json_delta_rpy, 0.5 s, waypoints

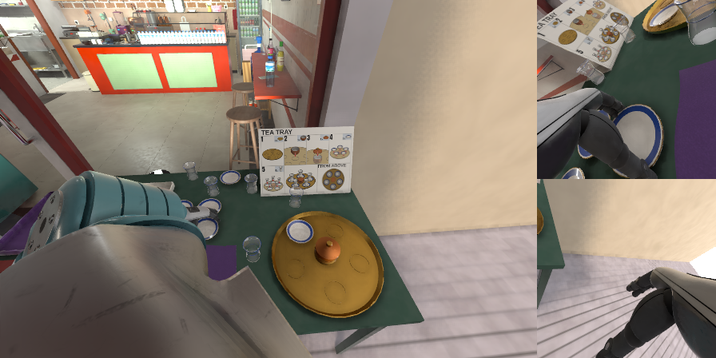R 383 -277 211, 0 0 -100, 100 0 0, 96, tips 15 -12 123, 21 106 124, 4 106 125. L 161 565 18, 0 0 -100, -99 -14 0, 96, tips 15 11 123, 21 -106 124, 4 -97 125. Base. Head 52 42. Camera 85 66 672, 46 59 -67, 79 -62 0

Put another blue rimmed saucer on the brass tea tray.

{"right": {"position": {"x": 0.0, "y": -0.1, "z": -0.1}}, "left": {"position": {"x": 1.1, "y": -1.1, "z": 20.2}, "grip": 0.86, "thumb": {"thumb_x": -0.2, "thumb_y": -5.4, "thumb_z": 1.5}, "index": {"index_x": -0.1, "index_y": 3.3, "index_z": 1.0}, "middle": {"middle_x": 0.0, "middle_y": 2.5, "middle_z": 0.1}}}
